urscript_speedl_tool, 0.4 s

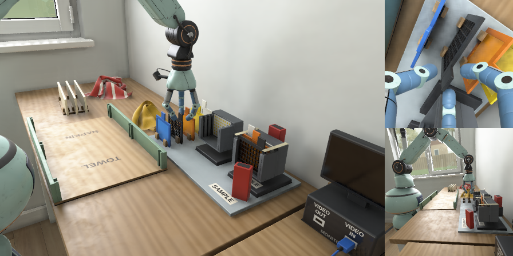R -29 355 879, 0 100 0, 85 0 53, 33, tips 0 -25 146, 21 12 146, -21 12 147. Base. Camera 462, 1 41 91, 100 -2 0

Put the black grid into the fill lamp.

speedl(in_tool([0.000, 0.000, 0.000, 0.00, 0.00, 0.00]), a=5)
rq_move(216)
set_thumb([0.000, 0.018, -0.002])
set_index([-0.014, -0.010, 0.000])
set_middle([0.014, -0.010, 0.000])
set_base([0.000, 0.000, 0.000])
